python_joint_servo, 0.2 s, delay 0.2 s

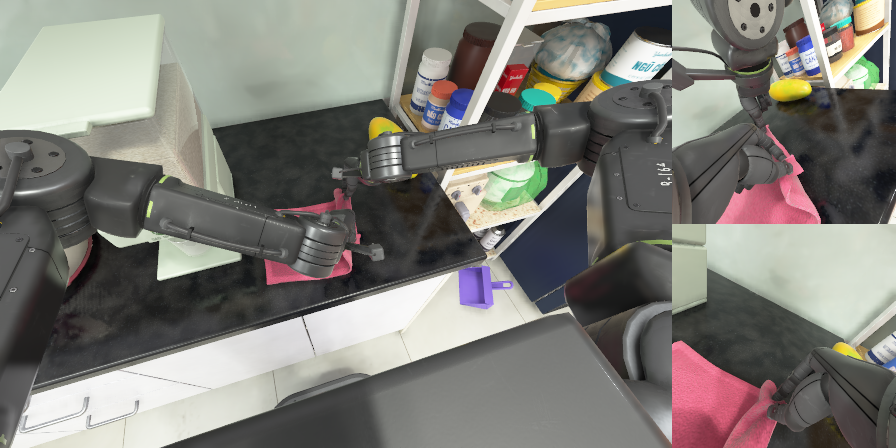R joints 89 51 -113 114 41 -53 98, 526 -163 84, 0 24 -97, 99 -15 -4, 2, tips 12 23 105, 15 37 103, 5 38 53, -9 36 47, -18 35 43. L joints 90 5 -115 114 32 -64 115, 393 -136 85, -3 -24 -97, -94 35 -6, 0, tips 14 -45 103, 13 -59 105, 5 -38 53, -9 -36 47, -18 -35 43. Torso joints 729. Camera 123 -22 577, 54 -16 -83, -28 -96 0
right.servo_j([1.559, 0.897, -1.964, 1.988, 0.721, -0.918, 1.706])
right.gripper.move(0.002)
right.move_thumb(0.012, 0.023, 0.105)
right.move_index(0.015, 0.037, 0.103)
right.move_middle(0.005, 0.038, 0.053)
right.move_ring(-0.009, 0.036, 0.047)
right.move_little(-0.018, 0.035, 0.043)
left.servo_j([1.565, 0.092, -2.003, 1.992, 0.566, -1.110, 2.011])
left.gripper.move(0.000)
left.move_thumb(0.014, -0.045, 0.103)
left.move_index(0.013, -0.059, 0.105)
left.move_middle(0.005, -0.038, 0.053)
left.move_ring(-0.009, -0.036, 0.047)
left.move_little(-0.018, -0.035, 0.043)
torso.move(0.729)

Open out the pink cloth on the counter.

right.servo_j([1.510, 1.048, -2.014, 1.966, 0.654, -0.774, 1.631])
right.gripper.move(0.000)
right.move_thumb(0.015, 0.050, 0.095)
right.move_index(0.019, 0.018, 0.092)
right.move_little(-0.018, 0.034, 0.044)
left.servo_j([1.325, -0.006, -1.991, 1.837, 0.247, -1.108, 2.259])
left.move_thumb(0.015, -0.061, 0.094)
left.move_index(0.016, -0.036, 0.098)
